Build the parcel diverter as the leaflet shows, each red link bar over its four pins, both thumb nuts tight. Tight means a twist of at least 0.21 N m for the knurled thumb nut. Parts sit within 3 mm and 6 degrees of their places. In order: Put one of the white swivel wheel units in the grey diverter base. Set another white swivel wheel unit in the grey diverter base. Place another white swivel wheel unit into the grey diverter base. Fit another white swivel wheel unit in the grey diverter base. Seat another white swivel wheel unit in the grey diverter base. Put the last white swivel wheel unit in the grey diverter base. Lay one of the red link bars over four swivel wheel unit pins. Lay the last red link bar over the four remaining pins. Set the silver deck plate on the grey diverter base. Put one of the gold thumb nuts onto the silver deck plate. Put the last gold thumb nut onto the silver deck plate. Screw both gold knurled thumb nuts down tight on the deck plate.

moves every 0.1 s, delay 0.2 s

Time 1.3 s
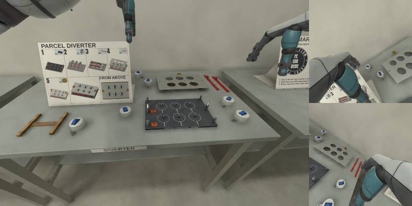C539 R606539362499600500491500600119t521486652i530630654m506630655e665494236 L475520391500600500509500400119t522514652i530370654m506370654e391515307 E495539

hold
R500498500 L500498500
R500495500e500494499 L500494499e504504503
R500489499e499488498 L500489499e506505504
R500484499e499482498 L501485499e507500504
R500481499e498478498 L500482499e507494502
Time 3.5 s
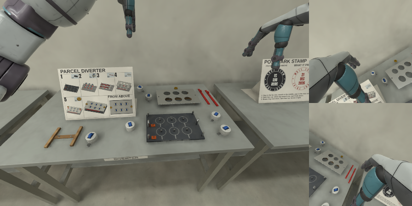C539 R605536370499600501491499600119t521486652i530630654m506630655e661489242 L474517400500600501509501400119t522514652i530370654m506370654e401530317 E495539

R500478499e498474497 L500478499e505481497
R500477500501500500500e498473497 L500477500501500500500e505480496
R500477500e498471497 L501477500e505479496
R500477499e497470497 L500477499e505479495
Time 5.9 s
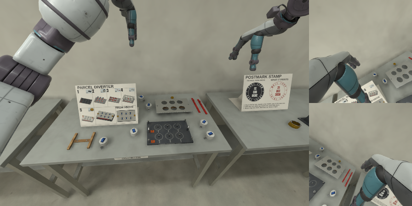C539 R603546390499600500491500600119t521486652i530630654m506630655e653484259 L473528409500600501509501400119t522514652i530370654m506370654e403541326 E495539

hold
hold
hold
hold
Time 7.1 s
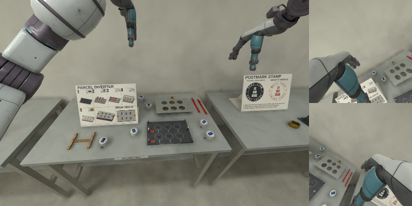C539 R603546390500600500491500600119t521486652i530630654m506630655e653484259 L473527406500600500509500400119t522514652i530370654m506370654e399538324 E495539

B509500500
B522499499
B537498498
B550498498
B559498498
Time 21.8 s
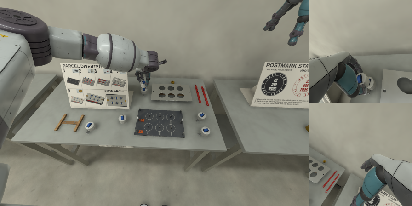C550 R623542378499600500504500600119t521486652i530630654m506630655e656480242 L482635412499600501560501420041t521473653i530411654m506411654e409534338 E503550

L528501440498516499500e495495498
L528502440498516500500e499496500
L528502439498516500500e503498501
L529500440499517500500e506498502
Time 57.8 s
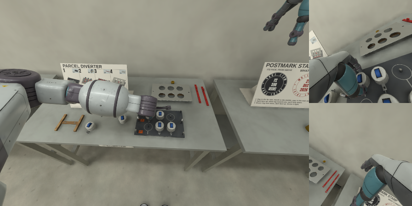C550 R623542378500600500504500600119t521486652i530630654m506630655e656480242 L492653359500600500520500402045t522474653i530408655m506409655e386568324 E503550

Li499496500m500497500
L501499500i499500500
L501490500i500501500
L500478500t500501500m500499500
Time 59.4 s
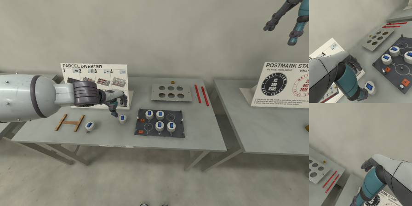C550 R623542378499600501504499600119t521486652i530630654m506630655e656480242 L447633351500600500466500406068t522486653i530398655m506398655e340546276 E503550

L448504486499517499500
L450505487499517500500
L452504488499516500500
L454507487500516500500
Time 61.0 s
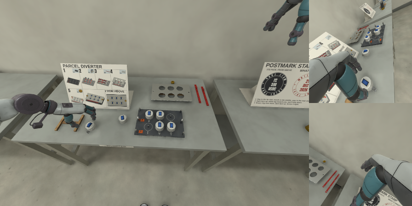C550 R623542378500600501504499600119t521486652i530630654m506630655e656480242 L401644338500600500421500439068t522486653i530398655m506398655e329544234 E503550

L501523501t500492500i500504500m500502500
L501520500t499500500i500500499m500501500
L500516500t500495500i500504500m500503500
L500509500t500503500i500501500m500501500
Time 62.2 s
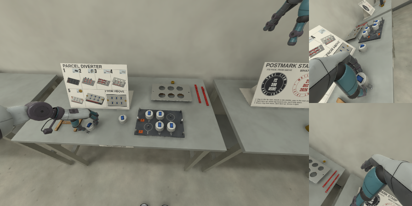C550 R623542378500600500504500600119t521486652i530630654m506630655e656480242 L401657338500600500421500439047t522476653i530409655m506409655e329545241 E503550

Lt501489498i500508498m500504498
Lt502475494i500517496m500508497
Lt503465489i499523493m501511496
Lt503466490i499522494
Lt503466490i499524494m501513497
Lt503467490
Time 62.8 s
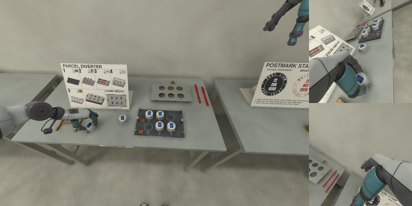C550 R623542378500600500504500600119t521486652i530630654m506630655e656480242 L401657338500600500421500439040t522473653i530412654m506412654e329545241 E503550

Lt502469491i500522494m500512497
L500498500t502473493i500519495m500510497
L499488500t501476494i499517496m500509497
L500475500t501478495i499515496m501508497
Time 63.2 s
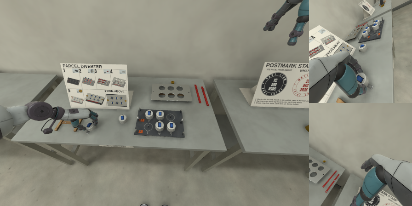C550 R623542378500600500504500600119t521486652i530630654m506630655e656480242 L401657338500600500421500439040t522473653i530412655m506412655e329545241 E503550

L505459500t501480496i499514497m501507498
L513452499500499500500t501480496
L532461500500497500500t501480496i499513497
L551479500499496500500
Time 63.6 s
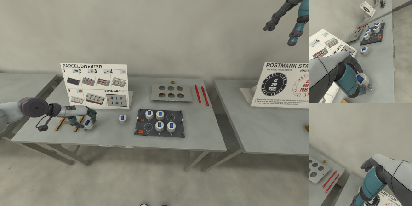C550 R623542378500600500504500600119t521486652i530630654m506630655e656480242 L402647338500600500421500439041t522474653i530412655m506412654e329544236 E503550

L563493501499495500500
L566498501500495500500e508500546
L566499500500495500500t502479495i500514497
L568498500501495500500
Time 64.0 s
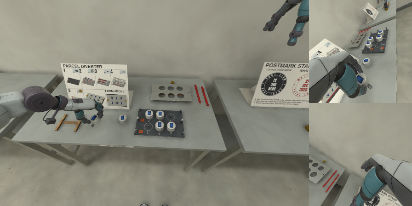C550 R623542378500600500504500600119t521486652i530630654m506630655e656480242 L420636339500600500425500434041t521474653i530412655m506412654e330544243 E503550

L569499499500495499500
L566500499500495499500t501478495e524508561
L566500500501495499500e529510563
L565500500501495500500t502477495i499515496m500508498e534513564
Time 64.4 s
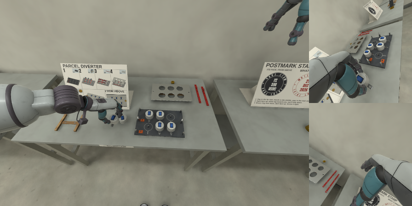C550 R623542378500600500504500600119t521486652i530630654m506630655e656480242 L447636339500600499430499429041t522474653i530412655m506412654e335545265 E503550

L565501500500495500500e540517563
L563501500500495500500e544519559
L552512500501496499500e540522547
L536526499501497499500e531526532
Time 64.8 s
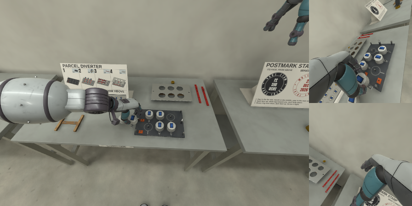C550 R623542378500600500504500600119t521486652i530630654m506630655e656480242 L474636339500600499435499424041t522474653i530412655m505413655e349550292 E503550

L517530499
L504523500
L499513499500500500500
hold
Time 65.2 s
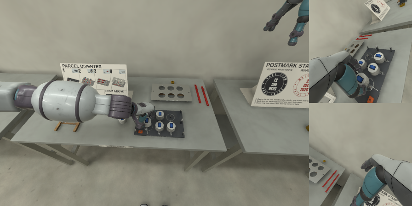C550 R623542377500600500504500600119t521486652i530630654m506630655e655480241 L490644339500600500439500421041t522474653i530412655m505413655e362559306 E503550

hold
L500501500
hold
hold
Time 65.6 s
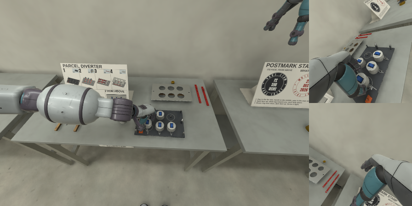C550 R623542378500600501504499600119t521486652i530630654m506630655e656480242 L490647339500600500439500421041t522474653i530412655m505413655e363561307 E503550

L499500500
L499500500
hold
hold
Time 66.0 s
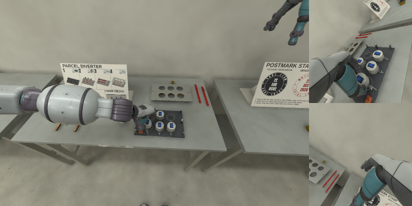C550 R623542377500600500504500600119t521486652i530630654m506630655e656480242 L490647339500600500439500421041t522474653i530412655m505413655e363561306 E503550

hold
L500501500
L501503500
L503505500
L503505500
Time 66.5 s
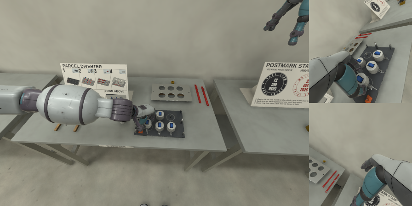C550 R623542377500600500504500600119t521486652i530630654m506630655e656480242 L490647339500600500439500421041t522474653i530412655m505413655e363561306 E503550

L502505500
L501505500
L500505500
L500506500
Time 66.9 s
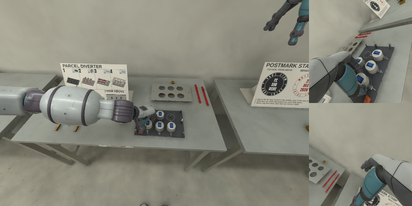C550 R623542377500600500504500600119t521486652i530630654m506630655e656480242 L491650339500600500439500421041t522474653i530412655m505413655e364563307 E503550

L500506500
L500506500
L500505500
L500505500
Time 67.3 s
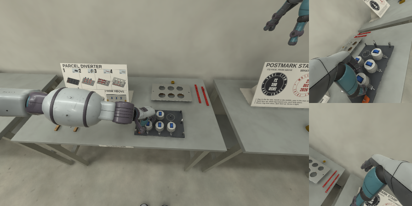C550 R623542377500600500504500600119t521486652i530630654m506630655e656480242 L491652339500600500439500421041t522474653i530412655m505413655e364564307 E503550

hold
L500500500
hold
hold
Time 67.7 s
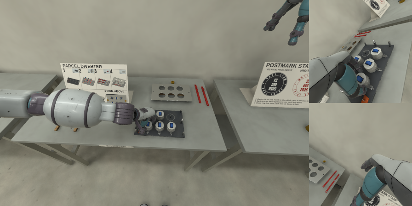C550 R623542378500600501504500600119t521486652i530630654m506630655e656480242 L491653339500600500439500421041t522474653i530412654m505413655e364565307 E503550

Lt501477495m501507498
hold
hold
Lt500488498i500507499m500504499
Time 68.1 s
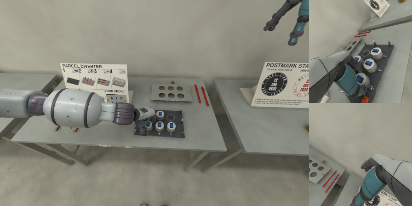C550 R623542377500600500504500600119t521486652i530630654m506630655e656480242 L491653339500600500439500421041t522474653i530412654m506413655e364565307 E503550

Lt501500500i500501500m499500500
Lt500501500i500499500m500499500
hold
Lt500500499i500499500m500499500
Lt500501500i500499500m500499500
Lt500504500i500495500m500495500
Lt500506501i500493500m500492500
Lt500504500m500494500
Lt500501500i500498500
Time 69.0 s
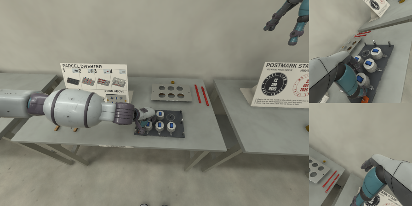C550 R623542377500600500504500600119t521486652i530630654m506630655e656480242 L491653339500600500439500421048t522478653i530409655m505409655e364565307 E503550

hold
hold
L500494500m501500500
L500483500
L496473505500506500500t500503500i500497500m500497500
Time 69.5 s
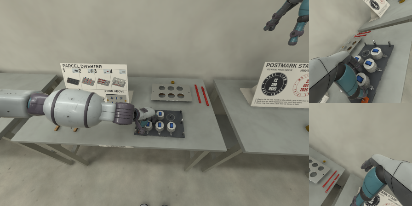C550 R623542377500600500504500600119t521486652i530630654m506630655e656480242 L491653339500600500439500421057t522481653i530404655m505403655e364565307 E503550

L490469512500516501500t500505500i500494500m500494500
L485472518500523500500e487455494
L484480520499524500500t500503500
L484486521499524500500
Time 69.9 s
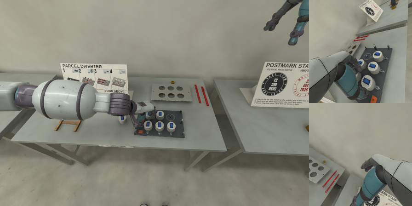C550 R623542377500600501504500600119t521486652i530630654m506630655e656480242 L489642342499600501428500431064t522484653i530399655m506399655e361558306 E503550

L485489521499523500500
L486489520499522500500
L486490518499521500500
L487491517500520500500
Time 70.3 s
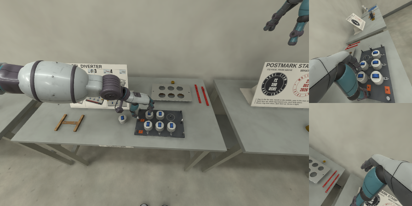C550 R623542378500600500504500600119t521486652i530630654m506630655e656480242 L482637350499600501409500459068t522486653i530398655m506398655e359541305 E503550

L486492515500521500500e497513497
L482495511499524500500e493533493
L477497507499528500500e493539491
L472500502499532500500e497529494
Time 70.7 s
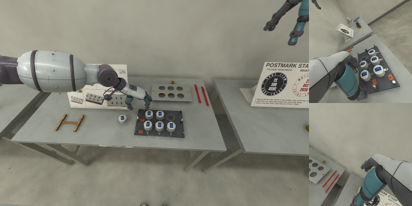C550 R623542378500600501504500600119t521486652i530630654m506630655e655480242 L477633356499600501401500488068t522486653i530398655m506398655e359537305 E503550

L466502495499536500500e500516498
L463507489499539501500e501509501
L461509487499540501500e503507503
L463510489499538501500e505504505
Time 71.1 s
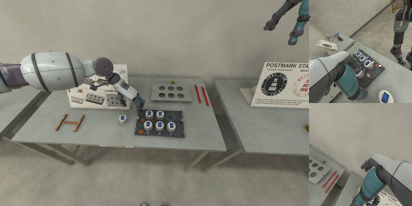C550 R623542378500600501504499600119t521486652i530630654m506630655e656480242 L464633356501600501406500534068t522486653i530398655m506398655e357549302 E503550

L468516491499532501500e507504507
L478522492499523502500
L489521497
L497517499
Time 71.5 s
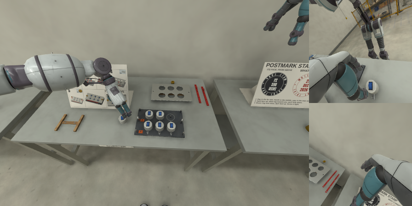C550 R623542378500600500504500600119t521486652i530630654m506630655e656480242 L450638351502600501434501575068t522486653i530398655m506398655e358552303 E503550

hold
L500503499500501501500
hold
hold
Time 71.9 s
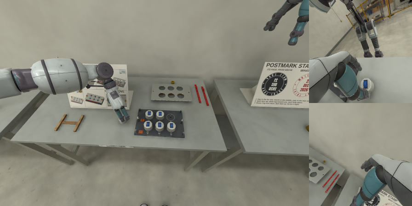C550 R623542377500600500504500600119t521486652i530630654m506630655e656480242 L449644351500600500438500578068t522486653i530398655m506398655e359554304 E503550

L500509502t500499500i500501500m500501500
L500518504t500497500i500502500m500502500
L500524503i500501500m500501500
L500522503t500492499i500505499m500503499e505507504
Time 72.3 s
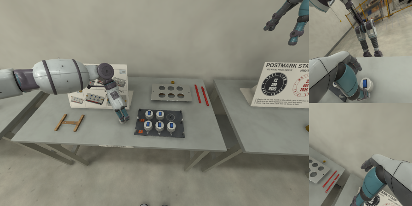C550 R623542378500600501504499600119t521486652i530630654m506630655e656480242 L449646351500600500439500579067t522486653i530398655m506398655e359555304 E503550

L500519501t500499500i500501500m500501500e504505503
L500515500m500501500e503505502
L500509499i500499500
L500503500
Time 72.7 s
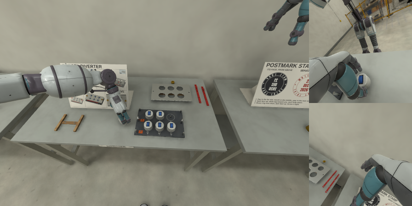C550 R623542377500600500504500600119t521486652i530630654m506630655e656480242 L449655352500600500439500579060t522481653i530401654m506400654e362558306 E503550

Lt500501500
Lt500498500i500502500m500502500
Lt500495500i500505500m500505500
Lt500491500i500508500m500508500
Lt500490500i500510500m500510500
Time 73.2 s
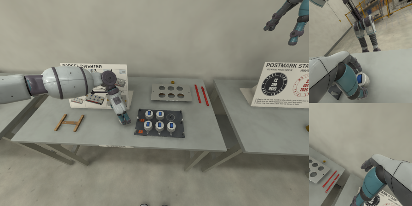C550 R623542377500600500504500600119t521486652i530630654m506630655e656480242 L449656352500600500439500579060t522482653i530402654m506401655e362559306 E503550

Lt500501500i499500500m500501500
Lt500492498i500504499m500501499
Lt502478495i500513497m500505498
Lt503464490i500523495m500512497
